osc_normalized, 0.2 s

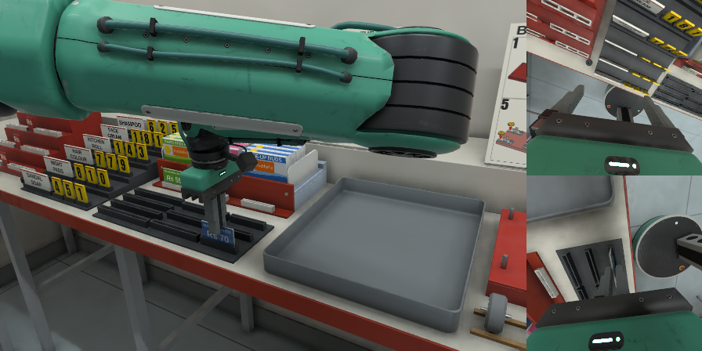R 373 -324 875, 1 0 -100, -97 22 -1, 8. L 557 249 1102, 0 0 -100, 0 -100 0, 110. Base. Camera -194 -627 1226, 87 32 -38, 33 -94 -5

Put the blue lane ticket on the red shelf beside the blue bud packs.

[0.000, 0.000, 0.000, 0.000, 0.000, 0.000, 1.00, 0.000, 0.000, 0.000, 0.000, 0.000, 0.000, -1.00, 0.000, 0.000, 0.000]
